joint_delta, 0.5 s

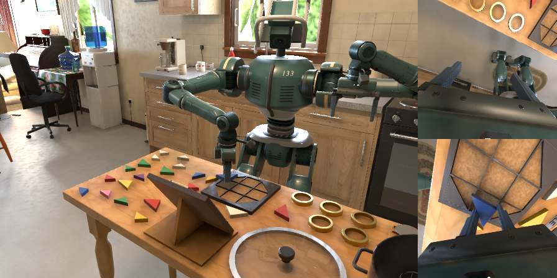R joints 87 24 -100 98 -95 79 -45, 434 -56 49, 0 0 -100, 86 51 0, 41. L joints 114 85 -77 135 -60 114 -123, 255 319 282, 0 0 -100, 0 -100 0, 110. Torso joints 361. Base. Camera 1368 364 590, -82 -44 -36, -46 89 -1

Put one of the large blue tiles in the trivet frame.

R483473493458489487445498 L500500500500500500499500 B500500500
